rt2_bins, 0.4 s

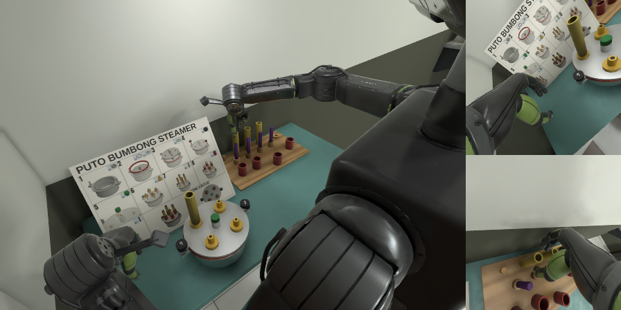R 638 -168 955, 0 0 -100, 65 -76 0, 44, tips 15 17 124, 24 76 125, 6 76 125, -10 40 67, -22 39 60. L 369 369 972, 0 0 -100, -93 36 0, 41, tips 15 -19 124, 23 -75 125, 6 -75 125, -10 -40 66, -22 -39 60. Base. Camera 11 356 1470, 61 -49 -62, -66 -75 -6

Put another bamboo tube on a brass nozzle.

0 129 128 116 128 128 128 139 128 128 128 128 128 128 128 128 128 128 128 128 128 128 128 128 128 128 128 128 128 147 128 128 128 128 128 128 128 128 128 128 128 128 128 128 128 128 128 128
